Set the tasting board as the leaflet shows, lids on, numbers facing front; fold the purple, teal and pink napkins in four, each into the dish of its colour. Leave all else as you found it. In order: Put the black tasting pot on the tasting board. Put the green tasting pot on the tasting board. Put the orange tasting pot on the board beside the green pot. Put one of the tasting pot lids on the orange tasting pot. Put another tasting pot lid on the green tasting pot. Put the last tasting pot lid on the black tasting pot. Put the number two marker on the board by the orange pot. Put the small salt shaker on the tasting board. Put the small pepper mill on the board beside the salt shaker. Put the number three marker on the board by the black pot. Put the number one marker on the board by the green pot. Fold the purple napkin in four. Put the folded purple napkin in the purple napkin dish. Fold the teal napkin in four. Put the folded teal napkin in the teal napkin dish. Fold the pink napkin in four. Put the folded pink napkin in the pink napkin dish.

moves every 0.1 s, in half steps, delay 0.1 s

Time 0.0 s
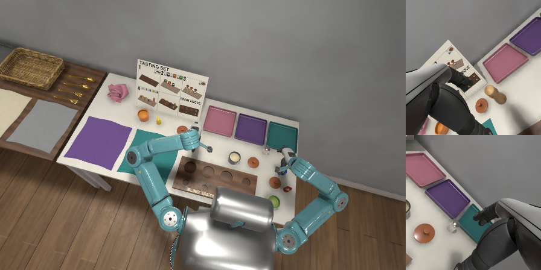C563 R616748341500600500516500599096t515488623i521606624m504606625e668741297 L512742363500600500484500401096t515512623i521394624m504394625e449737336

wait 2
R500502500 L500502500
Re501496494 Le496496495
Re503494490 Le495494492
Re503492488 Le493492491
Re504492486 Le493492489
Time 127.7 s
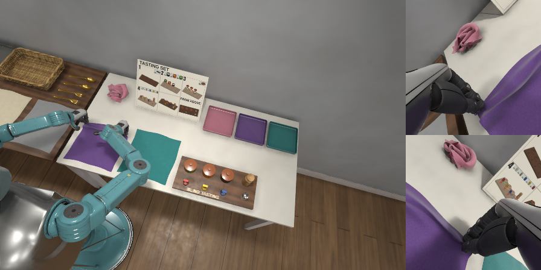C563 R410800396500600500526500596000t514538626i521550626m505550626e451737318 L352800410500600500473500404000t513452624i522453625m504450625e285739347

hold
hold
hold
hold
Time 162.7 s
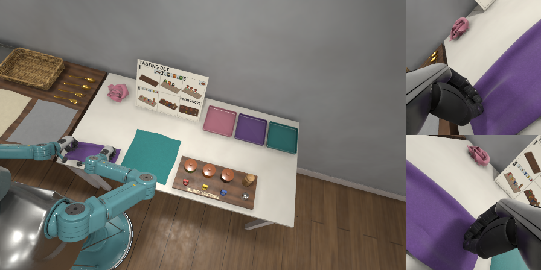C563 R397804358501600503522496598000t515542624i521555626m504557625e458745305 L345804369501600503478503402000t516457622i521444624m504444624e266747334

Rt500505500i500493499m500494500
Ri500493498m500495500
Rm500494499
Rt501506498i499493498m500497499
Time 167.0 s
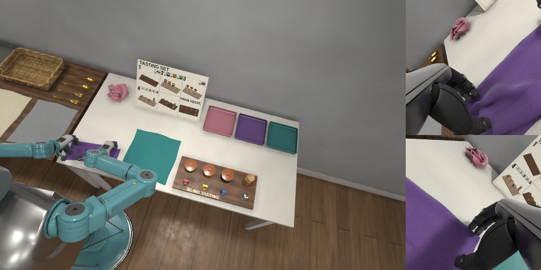C563 R397799362500600501522499598050t515514625i521579626m504579625e459742307 L345801370500600501478501402042t515482624i521425626m504425626e266747334

L501480505
Lt500503500
hold
hold
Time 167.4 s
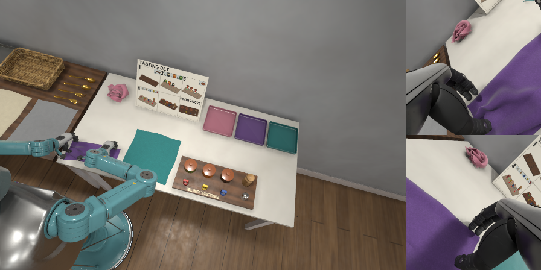C563 R397799362500600501522499598050t515514625i521579626m504579625e459742307 L345798370500600501478501402050t515485624i521421626m504421626e266744336

hold
R502504504t500502500i500498500m500498500 L501506503t500499500i500501500m500501500
R502510508t500505500i500497500m500499500 L501512505t500494499i500504499m500502499
R501514510t500503500m500498500 L502518508t500497500i500503500m500503500
R502516508t500502500 L500520507t500496500i500503500m500502500
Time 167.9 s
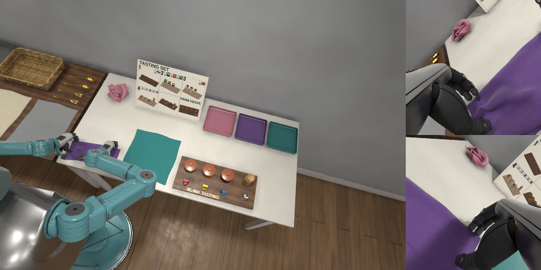C563 R398801363500600501522499598046t515517625i521577626m504578625e458743307 L345800371500600501478501402046t515483624i521423625m504422625e266745336

R501516505t501507499i500495499m500497500e498500503 L500518504t501489499i500507499m500505499
R501514503t500500499i500499500m499500500 L500516500t500499500i500501500m500501500
R500512500t500505499i500496499m500498499 L500514500t500493499i500505499m500504499
R500510500t500498500i500501500m500498500 L500510500t499505501i500498501m500500501
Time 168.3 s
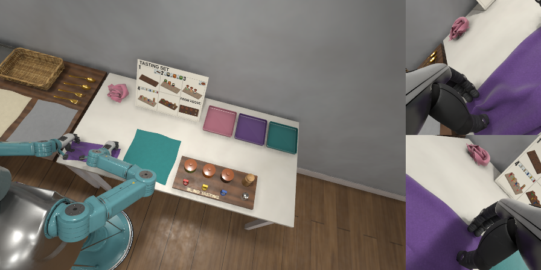C563 R398804364501600501522499598040t515520624i521574625m504576625e458743308 L345804372500600501478501402036t515477624i521427625m504425625e267746335

R500506500 L500506500
Rt500501500i500499500m500500501 Lt500505501i500497501
Rt500505500i500496500m500499500 Lt500505501
Li500498500
Lt500505501m500499500
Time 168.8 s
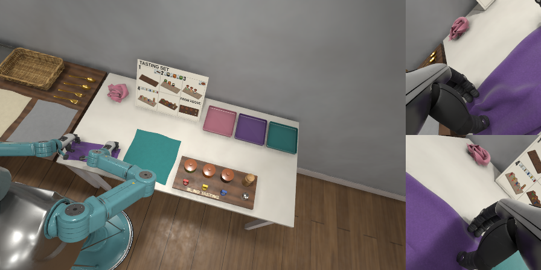C563 R398804364500600501522499598038t515520624i521572625m504575625e458743307 L345804372501600502478502402037t515478624i521427626m504426625e267746335

Rt500502500m500499500 Lt501505501i500498500
Lt501506501
Rt500504500i500498500m500498500 Lt501500500i500502500m500501500
Ri500497500m500498500 Lt501494499i500505499m500503499
Rt501505500m500498500 Lt501489498i500508499m500504499
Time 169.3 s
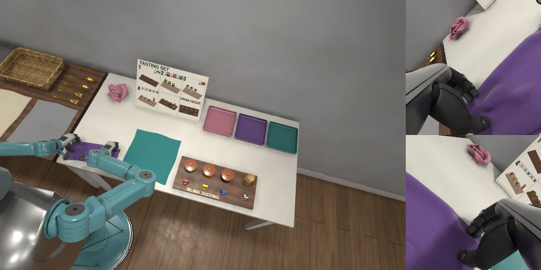C563 R398804364500600501522499598032t515524624i521569625m504573625e458743307 L345804372501600501478501402039t515479625i521426626m504426625e267746335

Rt501503500m500498500 Lt501487498i500508499m500504499
Rt501506499i499496499m500497500 Lt501484496i500510498m500505499
Rt501508499i499495499m500496500 Lt501485496i500510498m500507499
Rt501506499 Lt501491497i500507498
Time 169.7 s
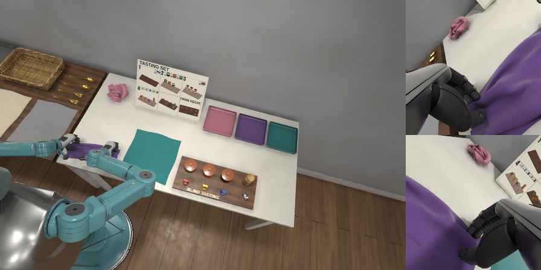C563 R398804364500600501522499598025t515528624i521566625m504570625e458743307 L345804372500600501478501402016t516465622i521436624m504431624e267747335

Ri500498500 Lt500499500i500502500m500503500
Rt500502500i500498500m500498500 Lt499503502m500501501
Rt500503500i500497500m500497500 Lt499504502i500499501
Rt500505499i500496500 Lt500501501i500500501m500501500
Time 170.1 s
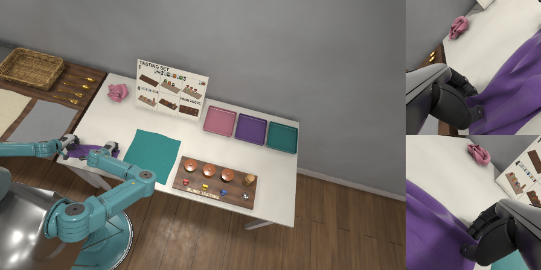C563 R398804364500600501522499598017t516533623i521562624m504567625e458743307 L345805372500600502478502402009t516461621i521440623m504436624e267747335

Rt501512496i500492498m500495499 Lt501494498i500504499m500503499
Rt501515495i500490497m500494499 Lt501492498i500506499m500504500
R499504497t501514494i500490496m500493498 Lt501487496i499509497m500506499
Rt501512496i500491497 Lt501489496i499508497m500505499
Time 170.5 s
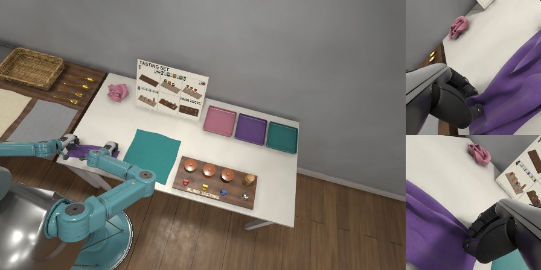C563 R398805364500600501522499598003t517541621i521556623m504561624e458743307 L345805372500600502478502402002t517458621i521443623m504439624e267747335

Rm500496499 Lt501489496i499509497m500505499
Rt501512496i499490497 Lt501488496m500505499
Rt501513495i499489496m500497500 Li500510497
Ri499488496m500497500 Lt501487495i500511496m500505498
Rt501514494i499487495m500496499 Li500512496m500506498
Lt501486494
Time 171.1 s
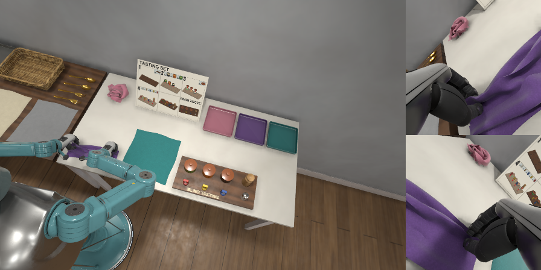C563 R398804364500600501522499598000t517542621i521557624m504557623e458744307 L345804372501600502478502402000t516457621i521442624m504441624e267747335

hold
Rt501515494i500487495 Lm501506498
hold
Rm501497499 Li499512495
Ri499486495 Lm500506497
Rm500496499
hold
Rt501516493
Ri499486494
hold
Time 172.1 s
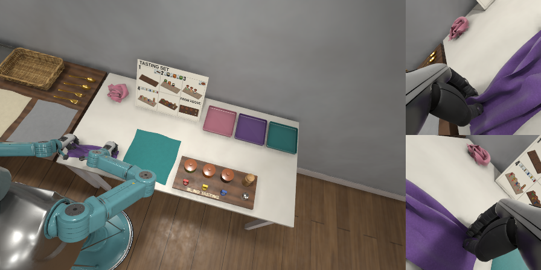C563 R398804364500600501522499598000t516542622i520556625m504555623e458743307 L345804372501600502478502402000t516457622i520443624m504442624e267747335

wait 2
R501496498 L499496497
R502486497 L499486497
R502468497 L499468497
R501450494 L498450496
R500440493 L498440496
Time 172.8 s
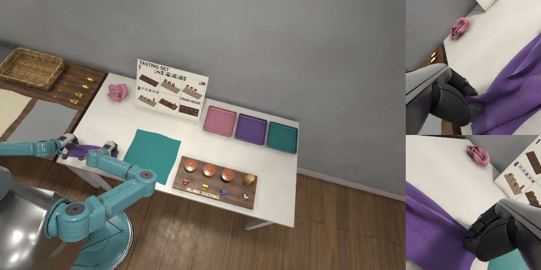C563 R398801364500600501522499598000t516542622i520556625m504555623e458743307 L345801372500600501478501402000t516457622i520443624m504443624e267746336

R500436493e512472512 L498436496e494474518
R500434496 L498432496e497470521
R502428497 L498428499
R501422498 L498424499
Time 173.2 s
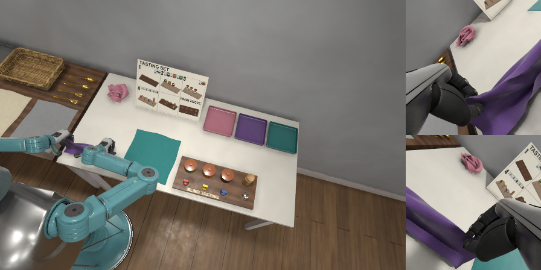C563 R398788362500600501522499598000t516542622i520556625m504555623e461737309 L345788371501600502478502402000t516457622i520443624m504443624e265741339

R501420498 L498420499
R500426500 L498426499
R500438500e501468517 L500438500i500513495
R500456500 L502456501
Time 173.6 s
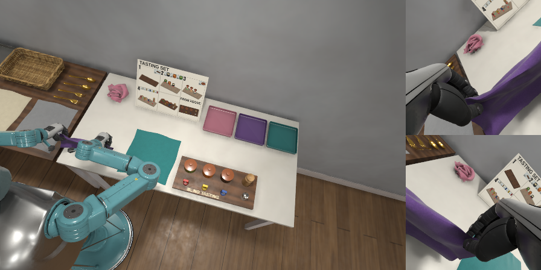C563 R398771362500600501522499598000t516542622i520556625m504555623e462732313 L344771370501600501478502402000t516457621i520443624m504445623e266735343

R502474501 L502474501
R500488500 L500488500t501485494
hold
Lm500504499
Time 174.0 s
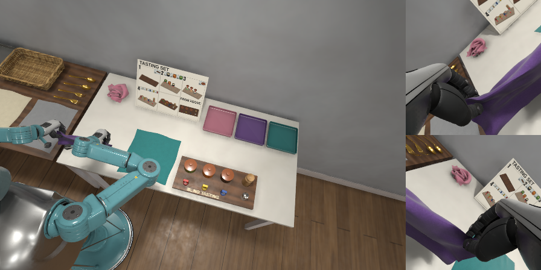C563 R398765362500600501522499598000t516542622i520556625m504555623e462728315 L344765370500600501478501402000t516457622i521443624m504445623e267733345

hold
hold
Lt502485493i499514495
hold
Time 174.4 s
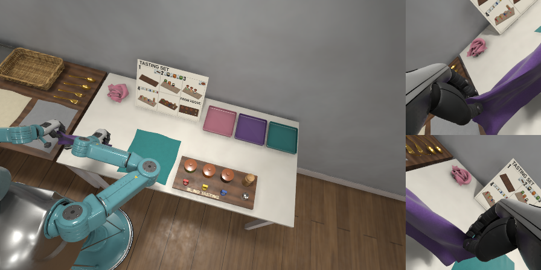C563 R398765362500600501522499598000t516542622i520556625m504555623e462728315 L344765370500600501478501402000t516456622i521443624m504445623e267733345

hold
Lt502484493m501504498
hold
R500506500 L499506502
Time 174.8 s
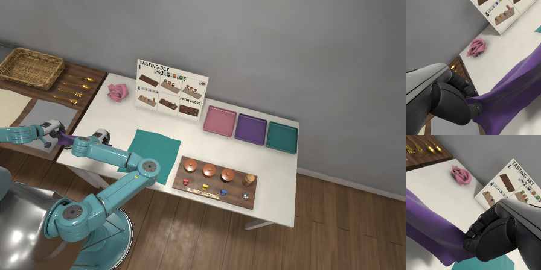C563 R398765362500600501522499598000t516542622i520556625m504555623e462728315 L344765370500600501478501402000t516457622i521443625m504446623e267733345

R501514503 L501514503
R503526511 L503526511
R506536522 L504536521
R509544531 L507544532
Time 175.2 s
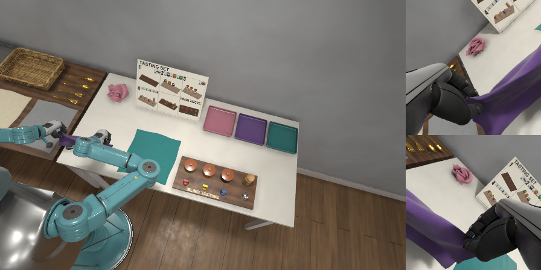C563 R399769363501600501522499598000t516542622i520556625m504555623e462729314 L345769372500600501478501402000t516457622i521443625m505446623e266734344

R509546540 L509546540e507506500
R511546544 L510546546500500500500
R512546547 L509544547
R512546547 L510546546
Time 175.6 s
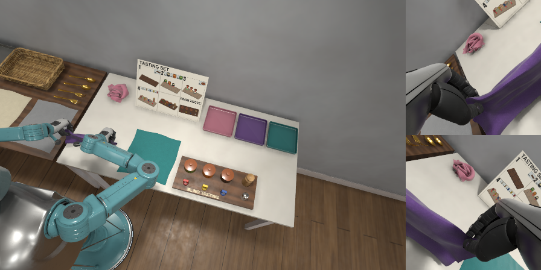C563 R401778372501600500522500598000t516542622i520556625m504555623e461732313 L346778381500600501478501402000t516457622i521443625m505446623e268736344

R510546546 L510546546
R510546546e486506508 L510546546
R512544547 L508544546
R512544547 L508544546
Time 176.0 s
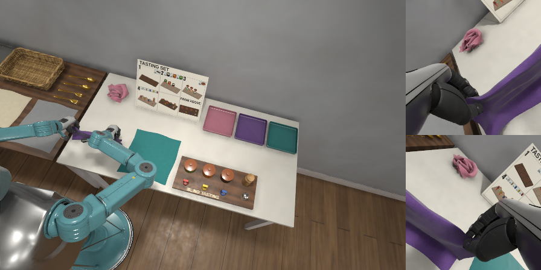C563 R403788382501600500522500598000t516542622i520556625m504555623e458734314 L348788390500600501478501402000t516457622i521443625m505446623e272738344

R511546544 L509544547
R511540541 L510540543
R509532536 L507534535
R508526530 L505526531
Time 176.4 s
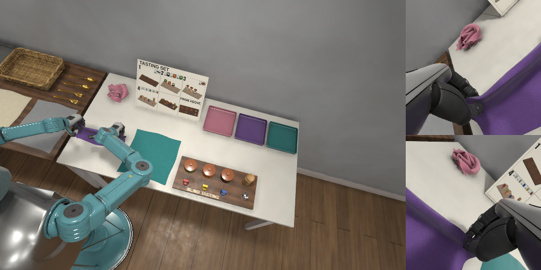C563 R405797391500600500522500598000t516542622i520556625m504555623e453737316 L350797400500600501478500402000t516457622i521443625m505446623e278740344

R507522527 L504522528
R508520526 L504518525
R507516520 L504516521e515496506
R505510512 L503510515
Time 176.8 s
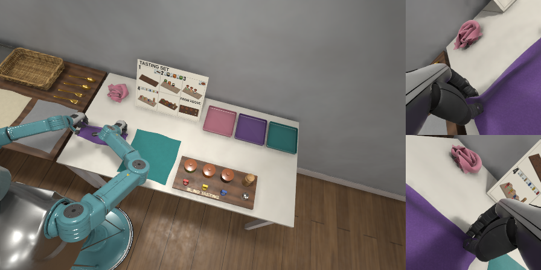C563 R407802396500600501522499598000t516542622i520556625m504555623e449738318 L351802405500600501478501402000t516457622i521443625m505446623e282741345

R503504506 L500504507
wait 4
Rt501511496i500490496m501499499 Lt501490496i500510496m500502499
Rt499500500i501498499m500502501 Lt500501500i500503499m500498501
Rt499493502i501503500m500505501 Lt499509502i500497500m500495502
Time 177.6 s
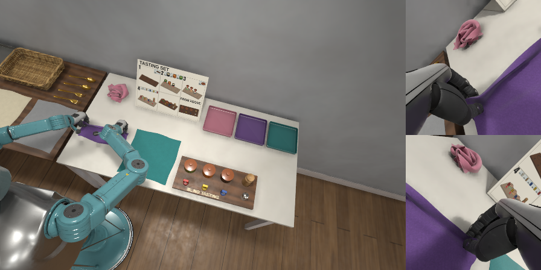C563 R407802398500600501522499598000t516542622i520556625m504555623e448738319 L352803407500600501478501402000t516457622i521443625m504446623e284741346

Rt499491503i501504501m500505502 Lt499510503i500496501m500494502
Rt499491502i501505501 Lt499510502
Rt500494501i500504501m500503501 Li500497501m500497501
Rt500493500i500506500m500506500 Lt500507500i500494500m500494500
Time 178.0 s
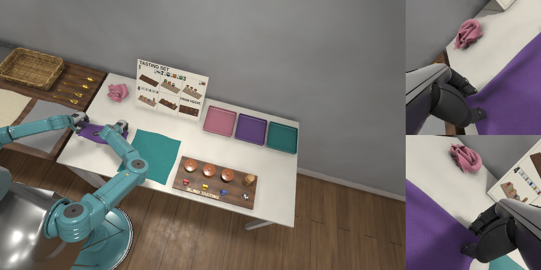C563 R407803398500600501522499598012t515533625i521560625m504561625e448738319 L351803407500600501478501402012t515467625i521440626m504440625e283741346

hold
hold
hold
hold
R500498500t500498500i500502500m500502500 L500498500t500502500i500498500m500498500
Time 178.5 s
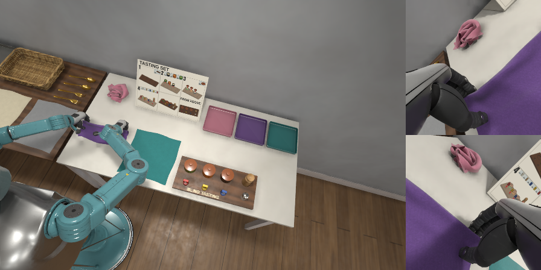C563 R407802398500600501522499598023t515528624i521566625m504566625e448738319 L351803407500600501478501402023t515472625i521434626m504434625e283741346

Rt500496500i500504500m500503500 L500496500t500504500i500496500m500496500
R500494500t500498500i500502500m500502500 L500492500t500502500i500498500m500498500
R498482499t500495500i500505500m500504500 L500480500t500505500i500496500m500496500
R499470497500498500500t500498500i500502500m500502500 L499466497t500502500i500498500m500498500
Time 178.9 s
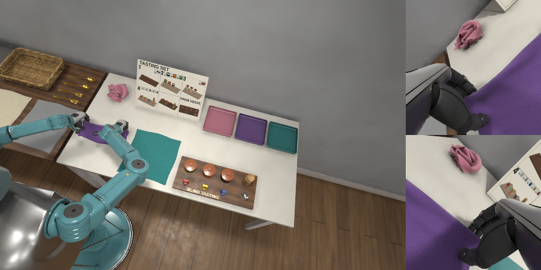C563 R407802398500600501522499598029t515525624i521568625m504569625e449738319 L351801407500600501478501402029t515475625i521431626m504431625e283740346

R499466495500490500500t500495500i500505500m500505500 L499460495499500497500t500505500i500495500m500495500
R498472492500482500500e524478498 L497460494498500492500t500501500i500499500m500499500
R494480487500474500500 L493460489495500485500t500504500i500496500m500496500
R493488484500468500500 L490462482494500478500t500502500i500499500m500499500
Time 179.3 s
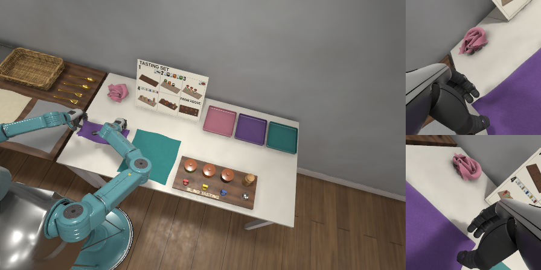C563 R406795396500600501513499599038t515521624i521573625m504573625e452735318 L351793406504600500478501402036t515479625i521428626m504428625e280738346

R493494484500464500500 L489466479494500475500t500503500i500497500m500497500
R493498484500464500500 L489472479494500475500
R494500487499464502500 L490476482494500475500t500502500i500498500m500498500
R494500487499464502500 L489478484494500475500
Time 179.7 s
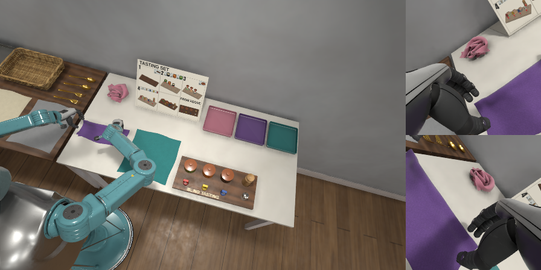C563 R405794393500600501487499599039t515520624i521574625m504574625e457732316 L350786401521598496479501402042t515481624i521425626m504425626e271737344

R494498487500464500500 L490478485494500478500m500499500
R492500486500464500500 L491480483494500478500t501501500i500499500m500499500
R494500487500464500500 L491480483494500478500
R494502487498464499500 L490480485494500478500t500501500i500499500m500499500e465492484
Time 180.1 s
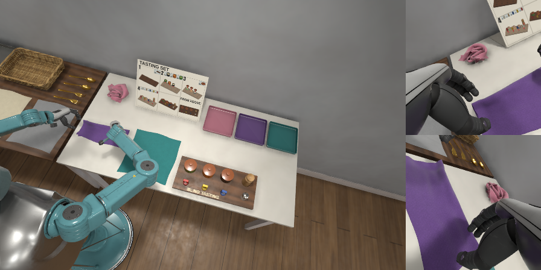C563 R403794390500600501461499592039t515520624i521574625m504574625e461730315 L348781398537593493479501402044t515482624i521424626m504424626e263737340

R494500487498464499500 L490480485494500478500t500501500
R495500485499464502500 L490480485494500478500t500501500i500499500
R495500485499464502500e504482505 L491480483494500478500t500501500
R494502487500464500500 L491482483494500478500t500501500i500499500m500499500
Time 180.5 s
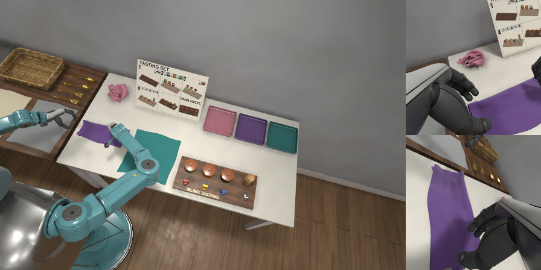C563 R402794387499600501439499579039t515520624i521574625m504574625e462727315 L347777394551585489479500402045t515483624i521423626m504423626e256736336

R493500489500464500500 L491482483494502478500t500501500
R494500487500464500500 L490482485494502478500t500501500i500499500
R495500485500462500500 L490478485495500476500t500501500
R493502484500462500500 L490480482494500478500t500501500i500499500m500499500
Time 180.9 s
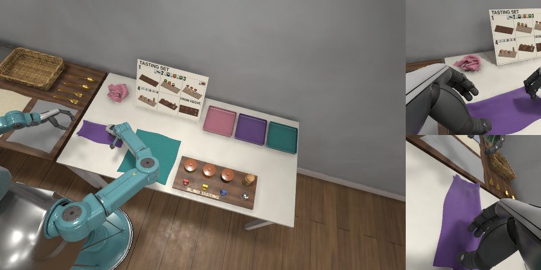C563 R401794384499600501420499560039t515520624i521574625m504574625e462725316 L345772391564575486478500402047t515484624i521422626m504422626e250735332

R492500486500464500500 L490480482494500478500t500501500
R492500486500466500500 L491480483494500478500t500501500i500499500
R494500487500470500500 L493482484495500481500t500501500
R495502488498474499500 L495486488496500484500
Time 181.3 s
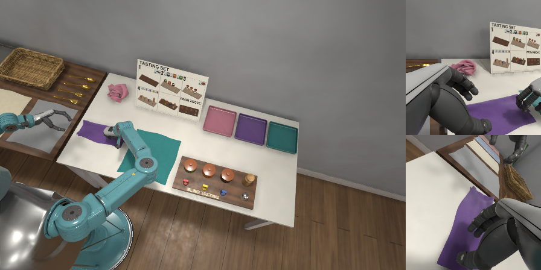C563 R399794381499600501407499538039t515520624i521574625m504574625e460727317 L344767387575564484479500402049t515485624i521421626m504421626e245734327

R497502494498482499500 L496490491497500489500
R498500496500490500500 L499494495498500492500
R499500497500496500500
hold
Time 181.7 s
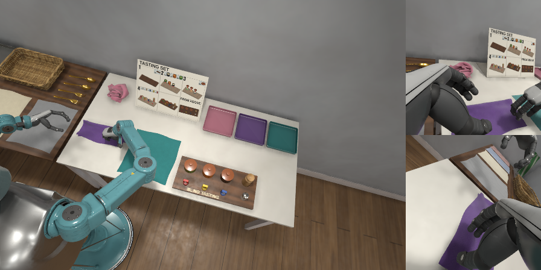C563 R399794380499600500404499527039t515520624i521574625m504574625e459728318 L343765385580557483479500402049t515485624i521421626m504421626e243733325

R500500500
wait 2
R500508500500498500500
R501520498500494500500
R502532497500490500500
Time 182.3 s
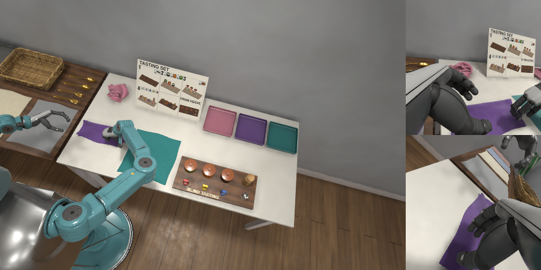C563 R399795380499600500404499526039t515520624i521574625m504574625e458728318 L343765385580557483479500402049t515485624i521421626m504421626e243733325

R504538498500490500500
R503532499500494500500
R501524498e494506503
R501518498
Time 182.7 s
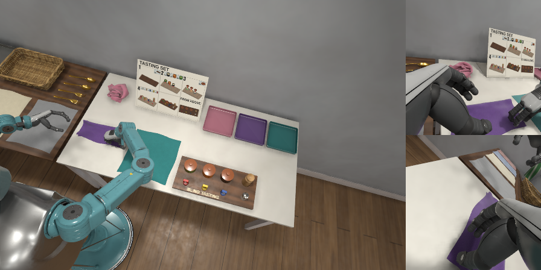C563 R399802379499600500402499520039t515520624i521574625m504574625e455732318 L343765385580557483479500402049t515485624i521421626m504421626e243733325

R500514500
R500510500
R500506500
R500506500500498500500
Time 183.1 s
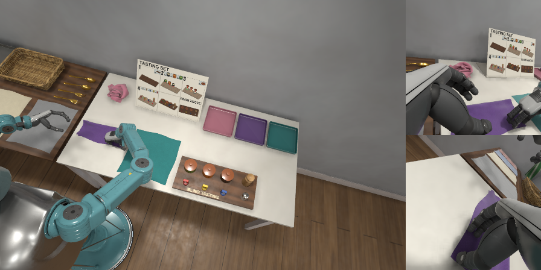C563 R399804379499600500402499520040t515519624i521574625m504574625e455732318 L343765385580557483479500402049t515485624i521421626m504421626e242733325

hold
Ri500501500
Rt500503500i500499500m500499500
Rt500508499i500495499m500498499
Rt501513498i500492499m500496499
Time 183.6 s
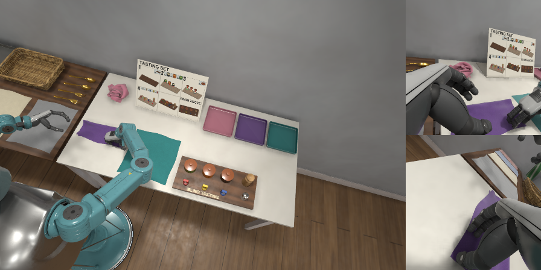C563 R399804379499600500402499520039t515520624i521573625m504574625e454732319 L343765385580557483479500402049t515485624i521421626m504421626e242733325

Rt501514497i500492498m500496499
Rt501517496i499490498m500494499
Rt501514496i499491498m500494499
Rt500508498i500494499
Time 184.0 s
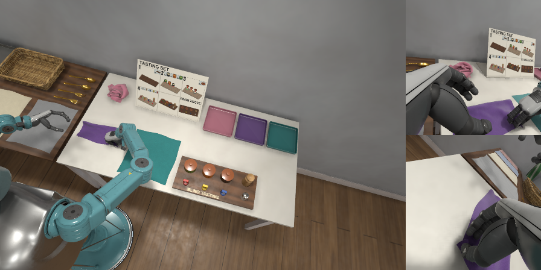C563 R399805379499600500402499519014t516536621i521563623m504568624e454733319 L343765385580557483479500402049t515485624i521421626m504421626e242733325

Rt500501500i500498500m500497500
Ri500499501m500498501
Rt500498502i500500501
Rt500505499i500496499m500496500
R503502499t500506499i500495499
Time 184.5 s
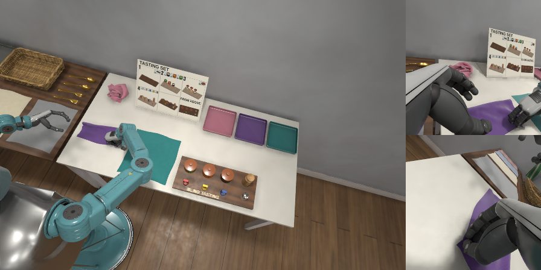C563 R399805379499600500402499519007t516540621i520558623m504564624e454733318 L343765385580557483479500402049t515485624i521421626m504421626e242733325

Rt501511496i500492497m500494498
Rt501509497i500493498m500495499
Rt501509497i500493498
Rt501507497i500494498m500497499
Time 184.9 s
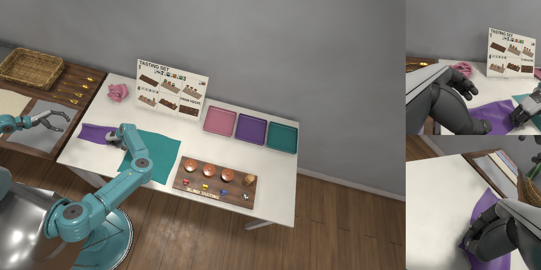C563 R399805379499600500402499519000t516546619i521554622m504558623e454733318 L343765385580557483479500402049t515485624i521421626m504421626e242733325

Rt501508497i499493498m500497500
Ri499492497m500497500
Rt502508497
Rt503510496i500490496m500497499
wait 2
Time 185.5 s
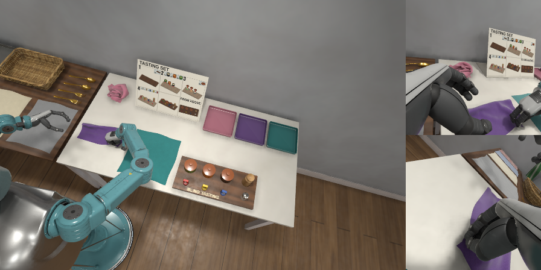C563 R399805379499600500402499519000t515547620i521554623m504554623e454733318 L343765385580557483479500402049t515485624i521421626m504421626e242733325

R500494500
R500486500
R499478502i498490496
R497474501
